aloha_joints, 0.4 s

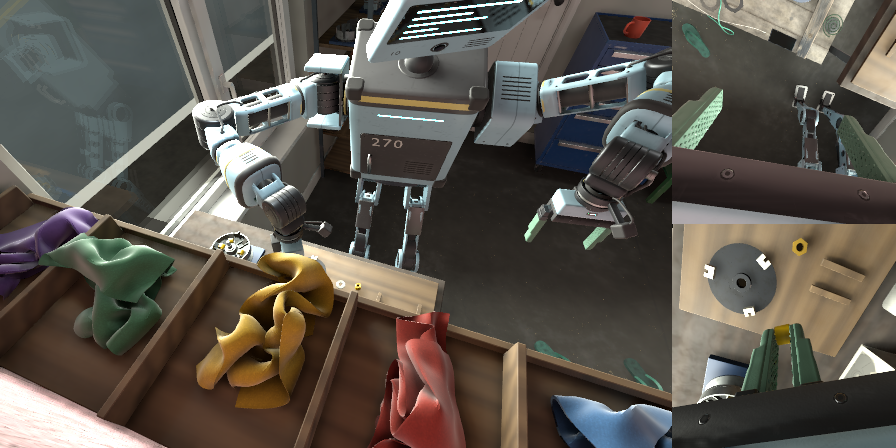R joints 117 47 -102 102 -87 82 -60, 498 -246 977, 1 0 -100, 92 40 1, 13. L joints -10 127 36 110 120 -80 38, 433 340 1122, 0 0 -100, 0 -100 0, 110. Torso joints 459. Base. Camera 940 -54 1685, -63 -12 -76, -18 98 -1
[-0.182, 2.219, 0.631, 1.912, 2.092, -1.391, 0.659, 1.00, 2.051, 0.820, -1.781, 1.775, -1.510, 1.433, -1.043, 0.12, 0.459, 0.000, 0.000, 0.000]

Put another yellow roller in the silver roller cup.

[-0.171, 2.217, 0.633, 1.913, 2.094, -1.398, 0.659, 1.00, 2.094, 1.110, -1.810, 1.912, -1.531, 1.459, -1.419, 0.09, 0.457, 0.000, 0.000, 0.000]
